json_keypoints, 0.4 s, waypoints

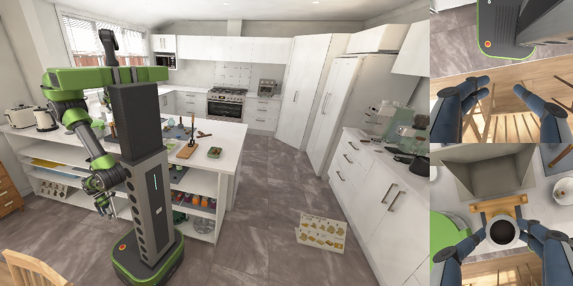R 677 -329 1184, 2 -23 -97, -98 -19 3, 46, tips 0 -30 144, 12 32 146, -12 33 147. L 37 219 762, 0 0 -100, -100 0 0, 40, tips 0 29 145, 12 -28 146, -12 -28 146. Base. Camera -915 584 1675, 44 -78 -44, -86 -51 4
{"right": {"points": [674.5, -300.8, 1300.6, 708.9, -322.8, 1183.2, 644.5, -335.0, 1184.9], "thumb": [0.0, -30.5, 144.4], "index": [11.5, 31.8, 146.4], "middle": [-11.5, 32.6, 146.6]}, "left": {"points": [37.1, 218.6, 881.6, 7.0, 219.0, 761.6, 66.6, 219.1, 761.5], "thumb": [0.0, 28.8, 145.0], "index": [11.5, -27.9, 146.4], "middle": [-11.5, -27.9, 146.4]}, "base": [0.0, 0.0, 0.000]}

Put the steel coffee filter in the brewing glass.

{"right": {"points": [675.1, -300.1, 1267.8, 702.3, -323.5, 1150.5, 652.3, -332.9, 1151.9], "thumb": [0.0, -0.4, 133.3], "index": [11.5, 6.0, 138.4], "middle": [-11.5, 5.5, 138.7]}, "left": {"points": [37.2, 218.5, 881.6, 6.9, 218.9, 761.6, 66.8, 219.1, 761.5], "thumb": [0.0, 29.1, 145.1], "index": [11.5, -27.3, 146.5], "middle": [-11.5, -27.3, 146.5]}, "base": [0.1, 0.0, 0.000]}
